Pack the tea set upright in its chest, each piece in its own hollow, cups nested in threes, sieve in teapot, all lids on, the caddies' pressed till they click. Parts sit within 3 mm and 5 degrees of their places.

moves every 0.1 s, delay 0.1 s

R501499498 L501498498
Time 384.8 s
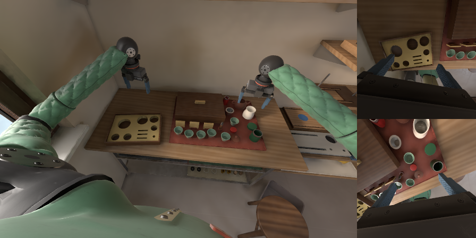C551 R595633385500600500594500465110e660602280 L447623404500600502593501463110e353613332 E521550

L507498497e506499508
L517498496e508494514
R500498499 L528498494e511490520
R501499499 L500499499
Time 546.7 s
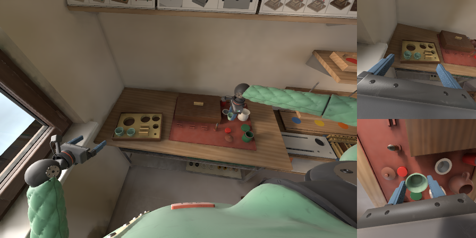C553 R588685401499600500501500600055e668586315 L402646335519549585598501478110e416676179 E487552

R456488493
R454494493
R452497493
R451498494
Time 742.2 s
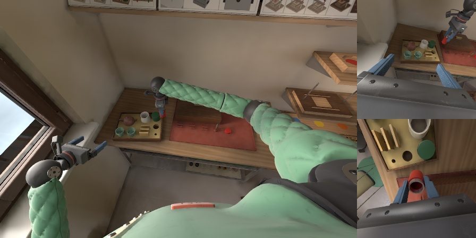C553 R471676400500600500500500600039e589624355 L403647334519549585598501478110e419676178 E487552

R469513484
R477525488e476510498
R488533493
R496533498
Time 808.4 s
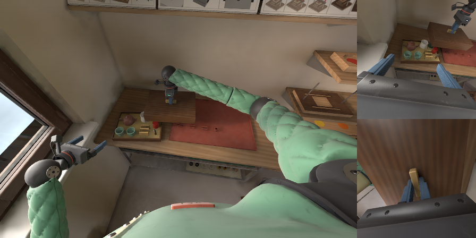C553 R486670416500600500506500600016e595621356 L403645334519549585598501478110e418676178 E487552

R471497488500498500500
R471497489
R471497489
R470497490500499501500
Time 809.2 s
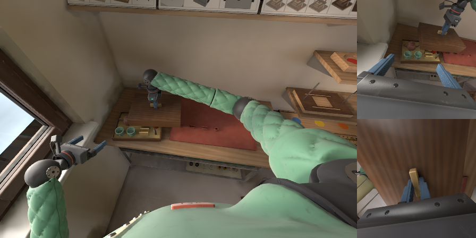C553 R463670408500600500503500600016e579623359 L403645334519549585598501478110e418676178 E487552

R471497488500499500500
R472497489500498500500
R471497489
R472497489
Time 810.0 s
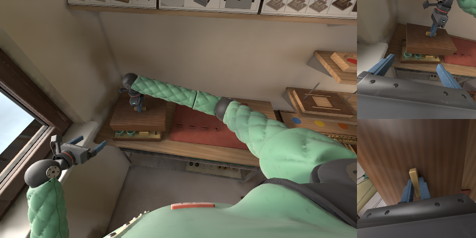C553 R438670400500600500500500600016e556624359 L403645334519549585598501478110e419676178 E487552

R486497494
R489497495
R493496497e490496502
R496496497
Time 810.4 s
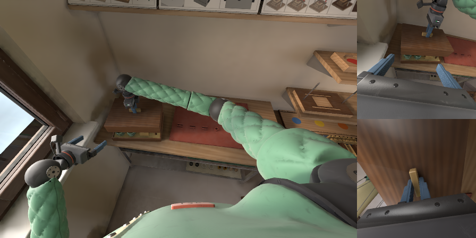C553 R432670398500600500500500600016e551624360 L403645334519549585598501478110e419676178 E487552

hold
hold
hold
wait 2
R503497500
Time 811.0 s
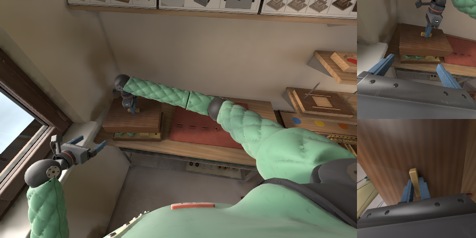C553 R431670398500600500500500600016e551624360 L403645334519549585598501478110e419676178 E487552

hold
R503497499
hold
hold
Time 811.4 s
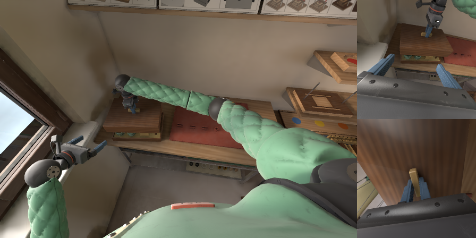C553 R432670398500600500500500600016e552624360 L403645334519549585598501478110e419676178 E487552

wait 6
R501499499
R501501499
R501502499
R501502499500501499500
R501503499
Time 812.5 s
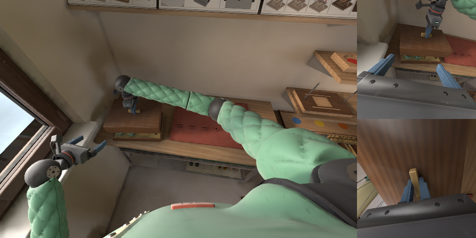C553 R432671398500600500500500600016e551624359 L403645334519549585598501478110e419676178 E487552

R500503499
R500502500
R501501500
R502502499
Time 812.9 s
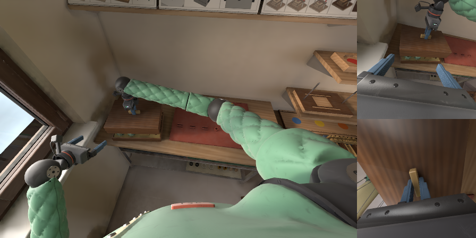C553 R432674398501600500501500600016e551625359 L403645334519549585598501478110e419676178 E487552

R502502499
R501503499
R501502499
R501502499
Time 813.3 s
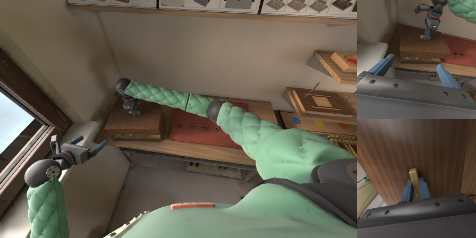C553 R432676398501600500501500600016e551626358 L403645334519549585598501478110e419676178 E487552

R501501500
R501502500
R501502499
R501503499
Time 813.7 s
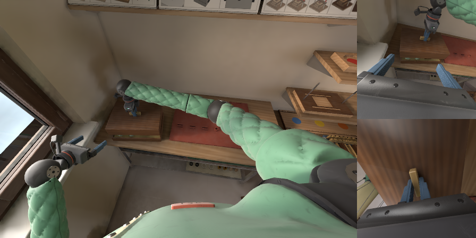C553 R432678398501600500501500600016e550626358 L403645334519549585598501478110e419676178 E487552

R501503499
R501503499
R502502499
R502502499
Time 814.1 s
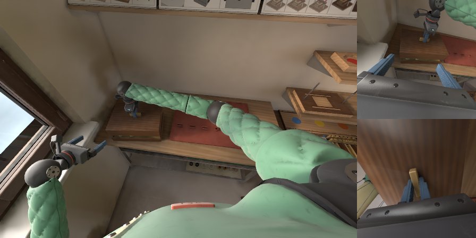C553 R432680398501600500501500600016e550627357 L403645334519549585598501478110e419676178 E487552

R502502499
R501503498
R501503498
R501503499
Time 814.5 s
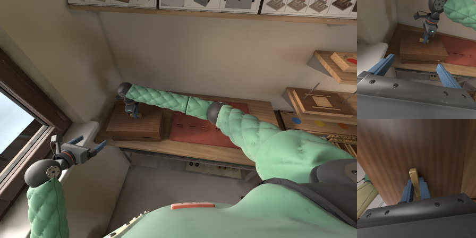C553 R432683398501600500501500600016e550628357 L403645334519549585598501478110e419676178 E487552

R501503500
hold
R502499499
hold
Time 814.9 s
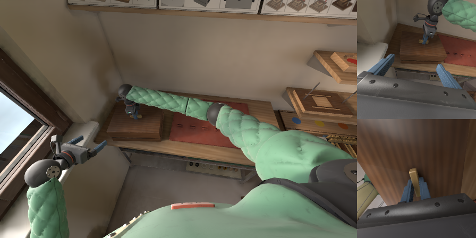C553 R432685398501600500501500600016e550629356 L403645334519549585598501478110e419676178 E487552

hold
hold
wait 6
R501497499500499501500
R501498500
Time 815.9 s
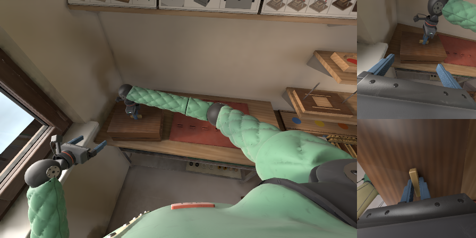C553 R432685398501600500501500600016e550629356 L403645334519549585598501478110e419676178 E487552

hold
R501499499
hold
R501499499
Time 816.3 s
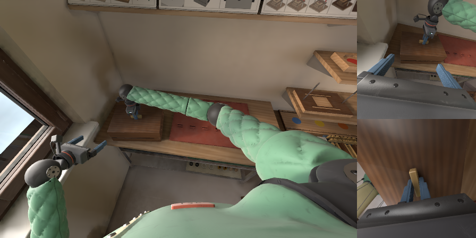C553 R432685398500600500500500600016e550629356 L403645334519549585598501478110e419676178 E487552

R501499499
R501499499
R501499499
R502499500
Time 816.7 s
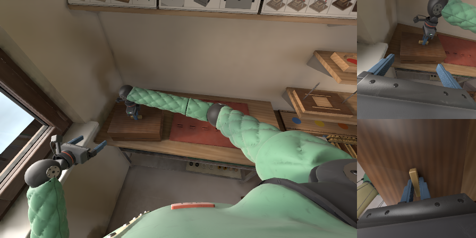C553 R432686398500600500500500600016e550629356 L403645334519549585598501478110e419676178 E487552

R502500499
R501500499
R500499499
R501498499
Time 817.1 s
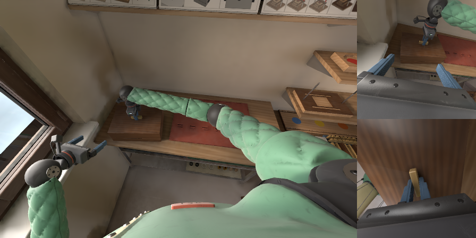C553 R432688398500600500500500600016e550630355 L403645334519549585598501478110e419676178 E487552

R501498499
R502499499
R502500499
R501497499
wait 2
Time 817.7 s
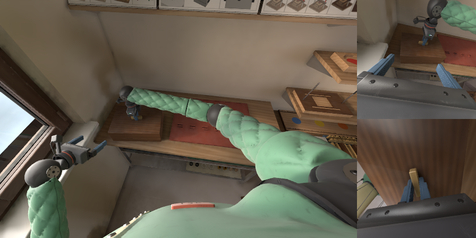C553 R432688398500600500500500600016e550630355 L403645334519549585598501478110e419676178 E487552

hold
hold
hold
hold
R502497499
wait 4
R500498499
hold
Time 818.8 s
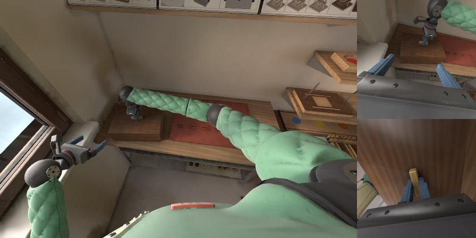C553 R432688398500600500500500600016e550630355 L403645334519549585598501478110e419676178 E487552

R500499499
R501500500
hold
R502501500
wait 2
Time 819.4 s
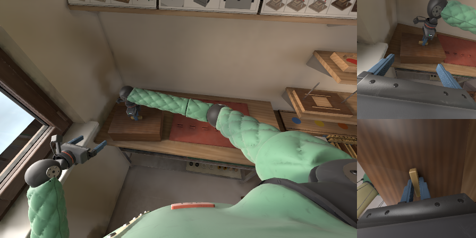C553 R432688398500600500500500600016e550630356 L403645334519549585598501478110e419676179 E487552

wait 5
R502502499500500500534
R502501499
hold
R501499500
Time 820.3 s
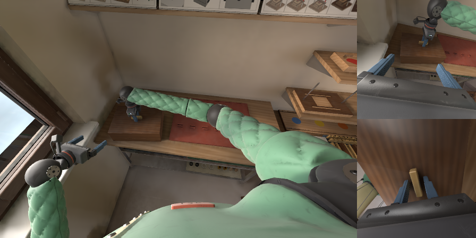C553 R432688398500600500500500600047e550630356 L403645334519549585598501478110e419676179 E487552

hold
R501499499
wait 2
R501496499
R501493499
R502485499
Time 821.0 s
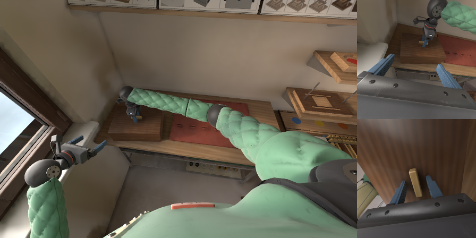C553 R432688398500600500500500600050e550630355 L403645334519549585598501478110e419676178 E487552

R502478499
R502470499
R504466497
R510463493
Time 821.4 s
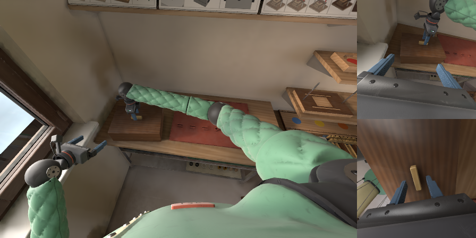C553 R432678398500600500500500600050e552627358 L403645334519549585598501478110e419676178 E487552

R518464489
R528471483
R533483479
R537492477
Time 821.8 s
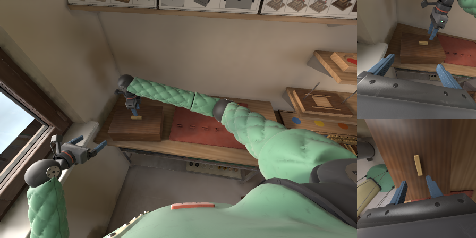C553 R440666393500600500500500600050e562626359 L403645334519549585598501478110e419676178 E487552

R539496476
R538499475
R538500475
R539500475e538502492
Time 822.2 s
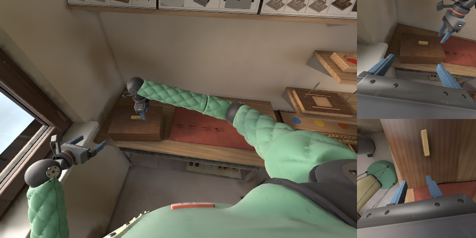C553 R455665383500600500500500600050e578629355 L403645334519549585598501478110e418676178 E487552

R539499477
R540499476
R538499475
R538499476
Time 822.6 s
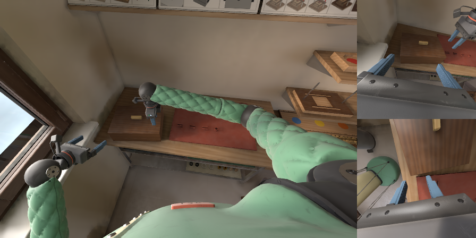C553 R470665373500600500500500600050e594629350 L403645334519549585598501478110e418676179 E487552

R538500476
R536500478
R532499480
R526499484
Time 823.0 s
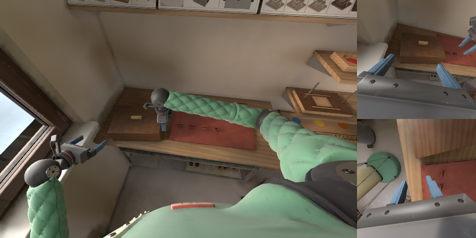C553 R483665365500600500500500600050e605629346 L403645334519549585598501478110e418676179 E487552

R520500487
R513500491
R508500494
R504499497
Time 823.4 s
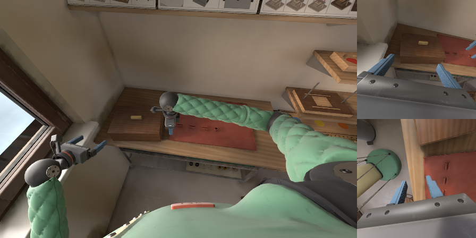C553 R491665360500600500500500600050e613628342 L403645334519549585598501478110e417676179 E487552

hold
hold
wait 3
R499499499
hold
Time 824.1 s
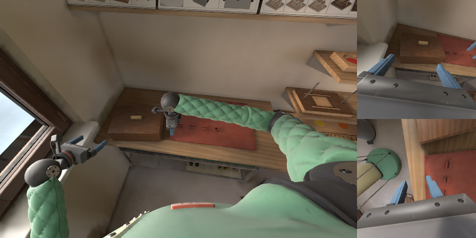C553 R493665360500600500500500600050e615628341 L403645334519549585598501478110e418676179 E487552

R499499499
hold
hold
hold
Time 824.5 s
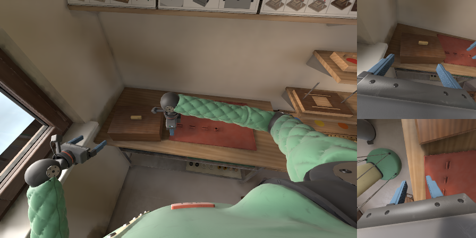C553 R492665360500600500500500600050e614628342 L403645334519549585598501478110e418676179 E487552

hold
hold
hold
hold
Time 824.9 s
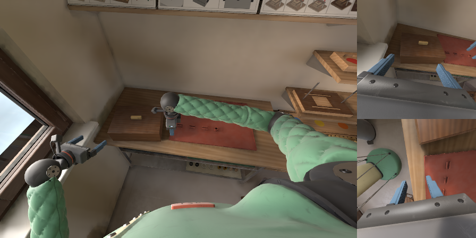C553 R492665360500600500500500600050e614628342 L403645334519549585598501478110e418676179 E487552

hold
hold
hold
hold
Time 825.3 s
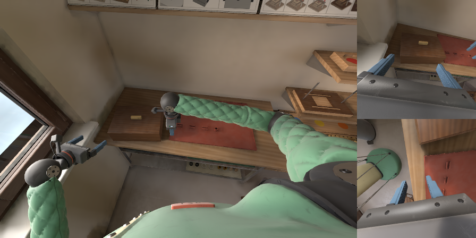C553 R492665360500600500500500600050e614628342 L403645334519549585598501478110e418676179 E487552

done
